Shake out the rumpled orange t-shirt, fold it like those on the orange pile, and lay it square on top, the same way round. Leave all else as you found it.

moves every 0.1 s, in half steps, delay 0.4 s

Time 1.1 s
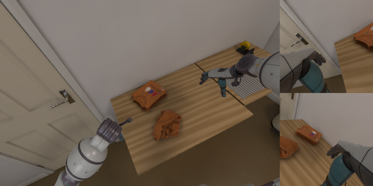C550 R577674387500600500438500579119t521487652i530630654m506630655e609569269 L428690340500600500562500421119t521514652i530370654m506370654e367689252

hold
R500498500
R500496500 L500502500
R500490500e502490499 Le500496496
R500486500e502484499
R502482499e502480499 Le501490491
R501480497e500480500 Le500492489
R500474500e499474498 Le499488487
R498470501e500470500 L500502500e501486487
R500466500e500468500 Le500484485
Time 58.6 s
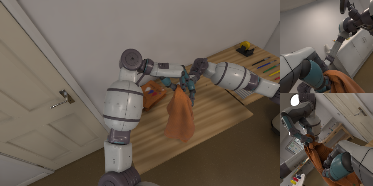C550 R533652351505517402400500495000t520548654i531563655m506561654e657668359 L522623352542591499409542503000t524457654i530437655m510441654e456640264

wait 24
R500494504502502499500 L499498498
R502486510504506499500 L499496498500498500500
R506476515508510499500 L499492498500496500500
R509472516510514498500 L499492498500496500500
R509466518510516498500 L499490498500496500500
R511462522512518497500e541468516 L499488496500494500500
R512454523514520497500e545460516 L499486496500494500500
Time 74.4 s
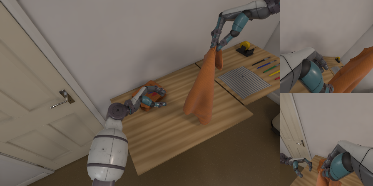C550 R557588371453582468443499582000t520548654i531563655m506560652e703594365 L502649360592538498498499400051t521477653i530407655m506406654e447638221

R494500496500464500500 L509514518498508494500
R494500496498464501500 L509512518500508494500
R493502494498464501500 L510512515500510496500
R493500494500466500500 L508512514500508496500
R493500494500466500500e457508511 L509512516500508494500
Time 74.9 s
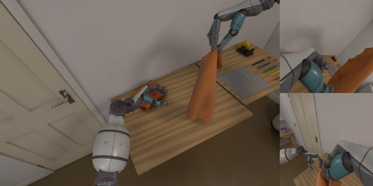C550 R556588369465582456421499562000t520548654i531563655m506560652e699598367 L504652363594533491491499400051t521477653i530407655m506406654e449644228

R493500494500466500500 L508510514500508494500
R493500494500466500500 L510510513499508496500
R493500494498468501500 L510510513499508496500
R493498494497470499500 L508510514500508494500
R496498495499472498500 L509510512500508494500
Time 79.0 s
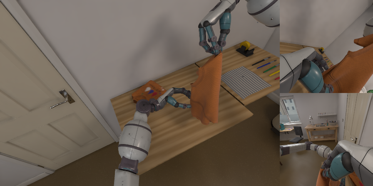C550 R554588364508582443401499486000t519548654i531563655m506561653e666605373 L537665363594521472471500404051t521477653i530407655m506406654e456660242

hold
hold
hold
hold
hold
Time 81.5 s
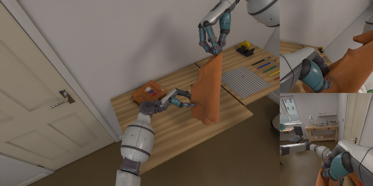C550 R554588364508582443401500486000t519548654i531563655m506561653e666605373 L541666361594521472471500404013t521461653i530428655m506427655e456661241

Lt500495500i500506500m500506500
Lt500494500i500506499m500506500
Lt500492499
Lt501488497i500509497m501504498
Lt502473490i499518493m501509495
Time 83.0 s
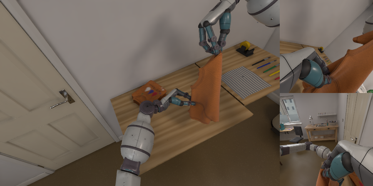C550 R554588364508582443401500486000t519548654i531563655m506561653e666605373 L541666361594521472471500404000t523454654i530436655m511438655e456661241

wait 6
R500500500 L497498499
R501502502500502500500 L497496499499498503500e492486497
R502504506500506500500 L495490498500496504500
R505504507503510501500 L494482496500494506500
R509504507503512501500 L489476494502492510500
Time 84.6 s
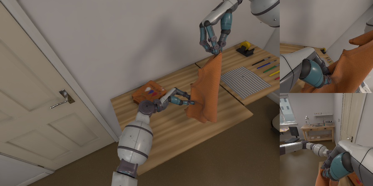C550 R555589366503583444400499494000t519548654i531563655m506561653e670606373 L539662361593527476476499403000t523454654i530436655m510438655e454656239

R519516514505526502500e556500490 L477456490501484519500
R519514514505526502500e560500489 L475452491501482519500
R519518516503528503500e554506489 L471454488502482521500
R517516517503528503500e555504487 L471450486503482523500
R517514515506530504500e552500485 L471444486503480523500
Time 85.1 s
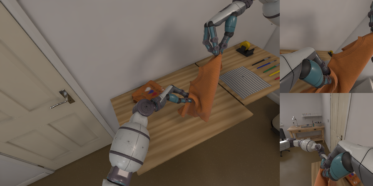C550 R558593369490584447401497513000t519548654i531563655m506561653e682608372 L533653359591540489489498401000t522454654i530436655m510438655e449644230

R516516513505530502500e552500485 L473448487503480523500
R517514515505530502500 L473444487503480523500
R516514517506530504500 L471444488503480523500
R518514519506530504500 L471444488503480523500
R520518518505530502500 L473448487501482523500
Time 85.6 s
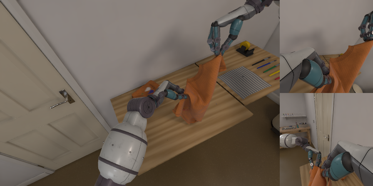C550 R562598374476586455408494538000t519548654i531563655m506561653e696609369 L525641356582557505507499400000t522454654i530436655m510438655e445629221

R519516516505530502500 L477448486500482522500
R519516514505530502500 L477452486502482521500e499472487
R515516511505528502500 L478454487502482521500
R513514510505526502500 L478456489502482521500
R511514511505524502500e523494488 L480460493501484519500
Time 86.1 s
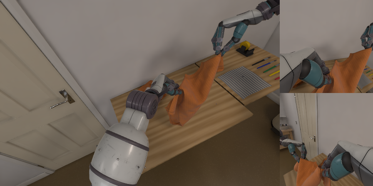C550 R566602379463587467422490562000t520548654i531563655m506560652e708608365 L517627353566572519524504403000t522454654i530436655m510438655e444620214

R511514511504522500500e520490490 L481464495502486516500
R510512509504520500500 L484470493501488514500
R509510507503518501500 L486474493501488514500
R509508507503516501500 L489474494501490513500
R509506505503514501500 L490476496500492511500
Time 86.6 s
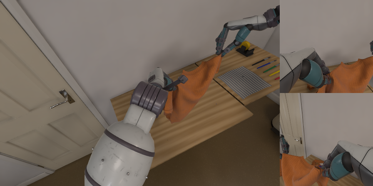C550 R570606383454587481439485578000t520548654i531563655m506560652e717608361 L511616351549582530538511408000t522454654i530436655m510438655e444615213

R506504504503510501500 L492482497499494509500
R503504503502508499500 L495488498500494506500
R501504502 L496494501
hold
L500500500
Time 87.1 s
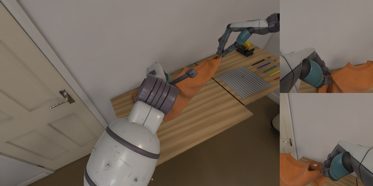C550 R572608385451587490451483586000t520548654i531562655m506560652e720607359 L507609350537586535545516412000t522454654i530436655m510438655e444613215

hold
hold
hold
hold
hold
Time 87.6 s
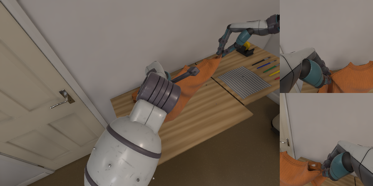C550 R572608386451587492453482587000t520548654i531562655m506559652e720607359 L506608350534587536547518413000t522454654i530436655m510438655e444612216

hold
hold
hold
hold
hold
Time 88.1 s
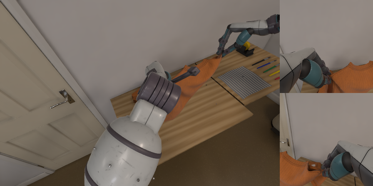C550 R572608385451587492453482587000t520548654i531562655m506559652e720607359 L506608350534587536547518413000t522454654i530436655m510438655e444612216

hold
hold
hold
hold
R499498498 L503506501499502498500
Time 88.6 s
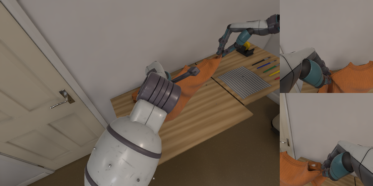C550 R572608385451587492453482587000t520548654i531562655m506559652e720607359 L506608350534587536547518413000t522454654i530436655m510438655e444612216

R497494497501498497500 L505514502500504494500
R491490495502496495500 L507520506500508489500
R489488494503494492500 L508524510500510489500
R488488492503494490500 L511530511499510487500
R488488492503494490500 L513534512500510485500
R487486490503492490500 L514538514501512480500
R487486488504492490500 L515542516501514480500
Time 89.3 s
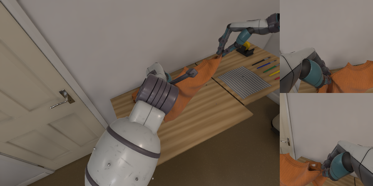C550 R572607385453588492452482586000t520548654i531562655m506559652e718606360 L508611350539586534544516412000t522454654i530436655m510438655e444613215

R486482486504492490500 L516546519500516478500
R483480485506490487500 L519548520500516478500
R482480488506490487500e469466508 L520550522499516477500e500516506
R481480486506490487500 L520552522499516477500
R481478486506490487500 L522552522501518476500
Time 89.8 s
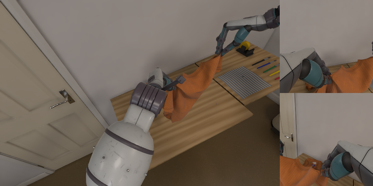C550 R569604382461592492445484582000t520548654i531563655m506560652e712601363 L512620353554579529536509407000t522454654i530436655m510438655e444616214

R481482486505488485500 L525556520501518476500
R480480487505488485500 L523552521501518476500
R481480486504490488500 L521552520499518477500
R481480486506490487500 L521552520499516477500
R483482483506490487500 L523554519499516477500
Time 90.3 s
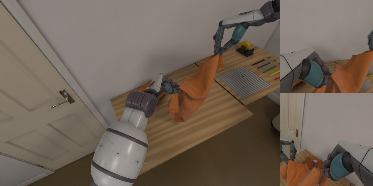C550 R565599379473596493436487576000t520548654i531563655m506560652e704594365 L518633359573566519522503403000t522454654i530436655m510438655e444622217

R483482485504490488500 L523552519499516477500e510548537
R485482489504492490500 L521550520500516478500e513550538
R486482491504492490500 L521544520499514481500
R486482491504492490500 L520542518500512483500
R488486492503492490500 L519540514500510485500
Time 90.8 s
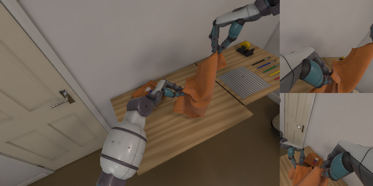C550 R560594375486599496428492569000t520548654i531563655m506560652e694587366 L525646364587549506507500400000t522454654i530436655m510438655e446634225

R488488492503494492500 L515536511499510486500
R491490493504496494500 L511528511499510487500
R493494494502496495500 L508520510501508491500
R497496497500496496500 L505516507500504494500
R497496499 L502508506500502496500t504460481i498528487m497513493
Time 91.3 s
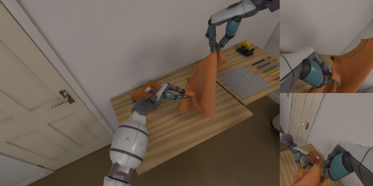C550 R557590372495600498422497563000t520548654i531563655m506560652e686581367 L530657368594534494494500400000t522454654i530436655m510438655e450648234

Re501492497 Lt502473488i499515493m496504495
Lt500502497i500489501m497486500
Lt499521499i500474500m497475500
Lt500526500i499474500m498470501
Lt499524501i499478499
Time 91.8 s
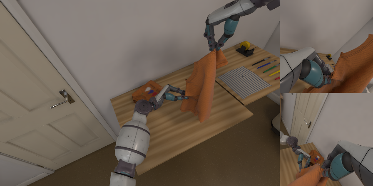C550 R555588371500600500420500560000t520548654i531563655m506560652e683578367 L532662370596526489488500401000t522454654i530436655m510438655e453655238

Lt500510500i500490499m499490500
Lt500502500i500497499
hold
Lt500499500
hold
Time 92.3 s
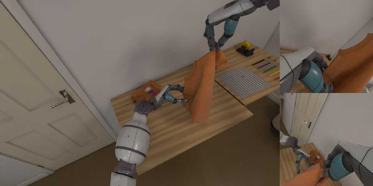C550 R555588371499600500420500560000t520548654i531563655m506560652e683578366 L532662370596526489488500401046t521475653i530410655m506409655e454655239

hold
hold
hold
hold
hold
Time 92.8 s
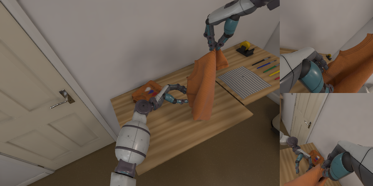C550 R555588371499600500420500560000t520548654i531563655m506560652e683578366 L532662370596526489488500401050t521477653i530407654m506407655e454655239

hold
hold
hold
hold
hold
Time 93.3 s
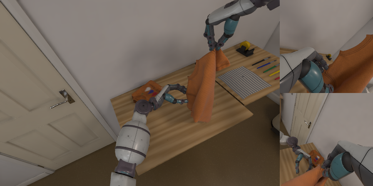C550 R555588371499600500420500560000t520548654i531563655m506560652e683578366 L532662370596526489488500401050t521477653i530407654m506407655e454655239

hold
hold
hold
hold
hold
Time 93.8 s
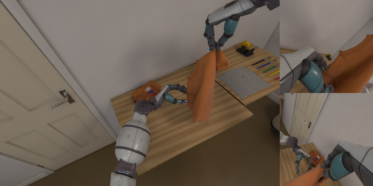C550 R555588371499600500420500560000t520548654i531563655m506560652e683578366 L532662370596526489488500401050t521477653i530407654m506407655e454655239

hold
hold
hold
hold
hold
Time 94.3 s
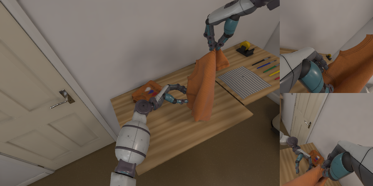C550 R555588371499600500420500560000t520548654i531563655m506560652e683578366 L532662370596526489488500401050t521477653i530407654m506407655e454655239

hold
hold
hold
hold
hold
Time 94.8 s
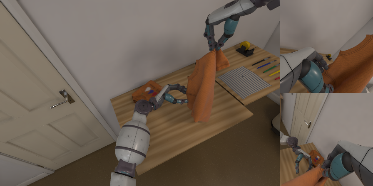C550 R555588371499600500420500560000t520548654i531563655m506560652e683578366 L532662370596526489488500401050t521477653i530407654m506407655e454655239

hold
hold
hold
hold
hold
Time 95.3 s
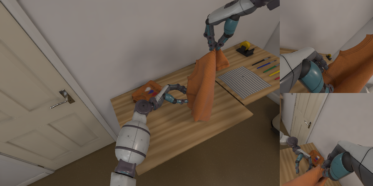C550 R555588371499600500420500560000t520548654i531563655m506560652e683578366 L532662370596526489488500401050t521477653i530407654m506407655e454655239

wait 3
L503504501t500497500i500502500m500504500
L508510503t500495500i500504500m500505500
L511514506i500504500m500506500
L514516507t500496500i500504500m500505500
L514518507t500496500i500504500
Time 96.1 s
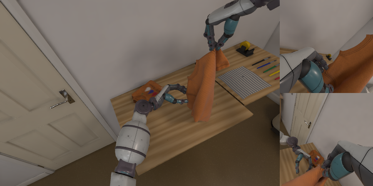C550 R555588371499600500420500560000t520548654i531563655m506560652e683578366 L532662370596526489488500401050t521477653i530407654m506407655e454655239

L513518506t500494499i500504499m500502499
L510512504t499500500i500500501
L505508502t500499500i500501500m500501500
L503504501t501492498i500505499m500503499
R499500498 Lt500499500i500501500m500500501
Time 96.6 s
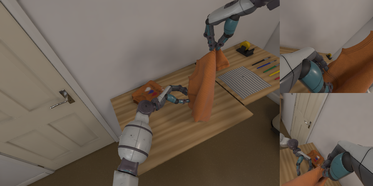C550 R555588371499600500420500560000t520548654i531563655m506560652e683578366 L535666371596526489488500401037t522471653i530413654m506414655e455657240

Lt500501500
Lm500498501
hold
hold
hold
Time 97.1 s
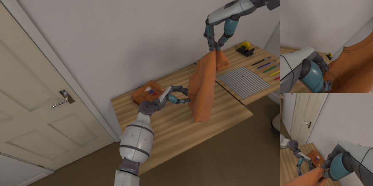C550 R555588371499600500420500560000t520548654i531563655m506560652e683578366 L536668372596526489488500401029t522466652i530416654m506416654e456659241

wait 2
Lt500498501i500503500m500503500
Lt500496501i500505500m500506500
Lt500495500i500506500
Lt500494500i500506500m500506500
Lt500494500i500506500m500506500
Li500506500m500506500
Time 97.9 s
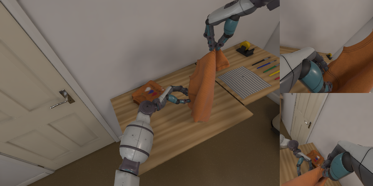C550 R555588371499600500420500560000t520548654i531563655m506560652e683578366 L536668372596526489488500401034t521469653i530415655m506415655e456659241

Lt500495500i500506500m500506500
Lt500495500i500506500m500506500
Lt500494500i500506500m500506500
Lt500495500i500506500m500506500
Lt500494500i500506500m500506500
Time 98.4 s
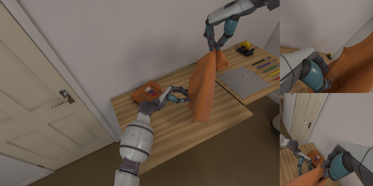C550 R555588371499600500420500560000t520548654i531563655m506560652e683578366 L536668372596526489488500401017t522461654i530424655m506425655e456659241

Lt500494499i500507499m500506499
Lt500494499i500507499m500506499
Lt500494500
Lt501489497i499508497m500502499
Lt503474490i499519492m501507496
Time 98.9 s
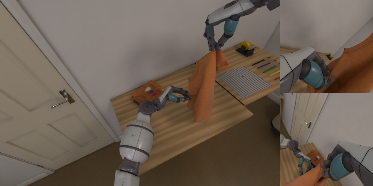C550 R555588371499600500420500560000t520548654i531563655m506560652e683578366 L536668372596526489488500401000t522454654i530433655m506433655e456659241

Lt505462482i498528487m501512494
Lt506461481i497529486
Li495526487
hold
Lt508466483
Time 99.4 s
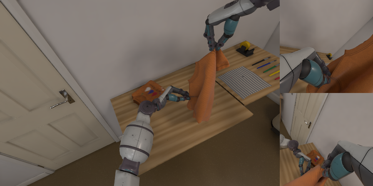C550 R555588371499600500420500560000t520548654i531563655m506560652e683578366 L536668372596526489488500401000t520451654i531435656m506440653e456659241

hold
hold
hold
hold
hold
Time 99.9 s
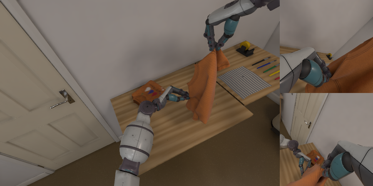C550 R555588371499600500420500560000t520548654i531563655m506560652e683578366 L536668372596526489489500401000t518446652i532439654m505441654e456659241

hold
hold
R503502503 L497494497499498503500
R506504504501502502500 L493488492500496506500m503512493
R509506505500504504500 L490478491499494509500
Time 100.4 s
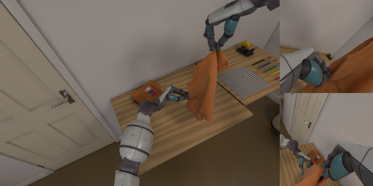C550 R555588371499600500420500560000t520548654i531563655m506560652e683578366 L536667372596526489488500401000t518444651i532439654m504440654e456659241

R509510505498504505500 L487474490500492511500e480460482
R511512506498506505500 L487472488499492513500e478452478
R512516508498506505500 L480470487500490515500t508472486e479450474
R512514508499506507500 L480464487500490517500i496525488e480446471
R512516508499508507500 L481460484501488519500
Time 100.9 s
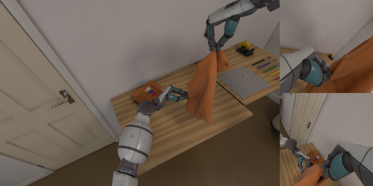C550 R556589372498600500421498561000t520548654i531563655m506560652e684579366 L535665371595529491491500400000t518441650i532439654m506437656e454655239

R514514509497508510500 L483458483499486520500
R517518510497508510500 L480456482499486520500t508473486
R519522514497510510500 L479454480500486522500
R517522517497510510500 L477452481501484523500i497524488
R515524516497510510500 L474450478499484524500
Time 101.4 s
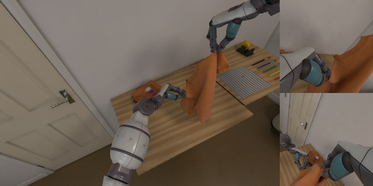C550 R558593374492600498425495566000t520548654i531563655m506560652e690583366 L530657368590543500500499400000t517440650i531439655m507435657e448642232

R515522516497510510500 L472450474499484524500
R517522515497510510500 L474448474499484524500
R519522514497510510500e536520492 L478446477500486526500
R520522513497510510500 L478448478500486526500
R520520511497510510500 L477452481499484524500e498468484
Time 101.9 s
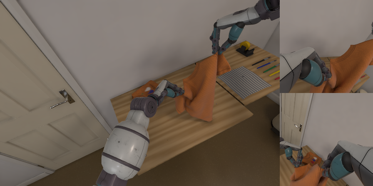C550 R562598377483598497431490572000t520548654i531563655m506560652e698590366 L524646363579560512514500401000t517440650i531440654m507434657e445628223

R520520511497510510500 L475452482501484523500
R517522510497508510500 L477450481501486523500
R517522510497508510500 L477454479498486522500
R515520511497508510500 L479456480500486522500
R514518509497508510500 L481460484499486520500
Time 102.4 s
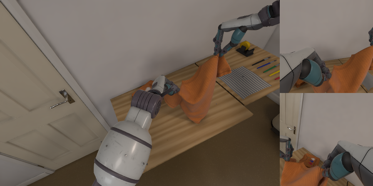C550 R567604381474597496439487578000t520548654i531563655m506560652e706595364 L517633357562575522528504404000t517439650i531441654m507434657e444619217

R514518507497508508500 L483466485499488518500
R513516510499508507500 L487468488499490518500
R510514509498508505500 L487472488498492516500
R509512507498506505500 L487474490499492513500
R507510506500504504500 L489480494500492511500
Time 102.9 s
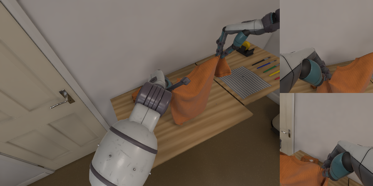C550 R571609384465594496447484583000t520548654i531563655m506559652e714601362 L510622352543586529540511409000t517439649i531442653m507433658e444614215

R506508504500504504500 L493484494499494509500
R503504503 L496488495499496507500
L497494499
L498498501501500502500
hold
